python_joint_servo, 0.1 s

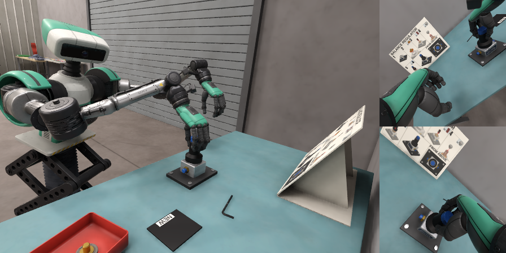R joints 102 23 -70 77 49 -93 65, 676 -94 114, 0 1 -100, 95 -31 0, 29, tips 15 25 124, 21 69 126, 4 70 125, -13 63 122, -28 66 109. L joints 98 39 -55 79 73 -82 7, 660 175 163, 0 0 -100, -88 47 0, 45, tips 15 -17 125, 21 -76 126, 4 -76 125, -12 -76 122, -28 -79 109. Torso joints 155. Camera 849 -761 399, -27 91 -31, 95 31 7
right.servo_j([1.780, 0.401, -1.228, 1.349, 0.859, -1.625, 1.128])
right.gripper.move(0.029)
right.move_thumb(0.015, 0.025, 0.124)
right.move_index(0.021, 0.069, 0.126)
right.move_middle(0.004, 0.070, 0.125)
right.move_ring(-0.013, 0.063, 0.122)
right.move_little(-0.028, 0.066, 0.109)
left.servo_j([1.714, 0.672, -0.967, 1.379, 1.280, -1.439, 0.125])
left.gripper.move(0.045)
left.move_thumb(0.015, -0.017, 0.125)
left.move_index(0.021, -0.076, 0.126)
left.move_middle(0.004, -0.076, 0.125)
left.move_ring(-0.012, -0.076, 0.122)
left.move_little(-0.028, -0.079, 0.109)
torso.move(0.155)

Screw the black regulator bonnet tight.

right.servo_j([1.794, 0.339, -1.245, 1.287, 0.811, -1.717, 1.259])
right.gripper.move(0.014)
right.move_thumb(0.018, 0.044, 0.119)
right.move_index(0.020, 0.058, 0.123)
right.move_middle(0.004, 0.063, 0.123)
left.move_ring(-0.012, -0.077, 0.122)
